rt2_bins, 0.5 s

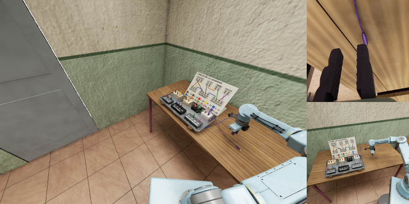R 478 -373 107, -12 -6 -99, 40 -92 0, 20. Base. Camera 25 190 744, 76 5 -65, 6 -100 0

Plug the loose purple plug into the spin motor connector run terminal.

0 115 111 98 120 151 141 184 128 128 128
